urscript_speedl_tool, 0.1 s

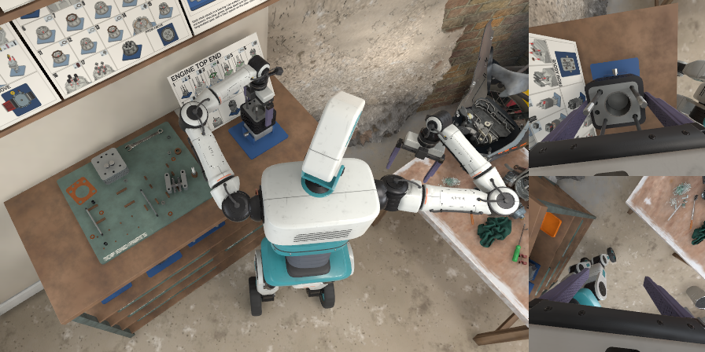R 550 1287 669, -8 98 -19, 91 0 -41, 128. L -1 1301 942, 0 100 0, 59 0 -81, 125. Base. Camera 1465, 2 89 45, 100 -2 0

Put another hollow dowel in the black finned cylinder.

speedl(in_tool([0.000, 0.000, 0.000, 0.00, 0.00, 0.00]), a=5) # right
rq_move(0) # right
speedl(in_tool([-0.005, 0.001, -0.055, 0.00, 0.00, 0.00]), a=5) # left
rq_move(0) # left
set_base([0.000, 0.000, 0.00])
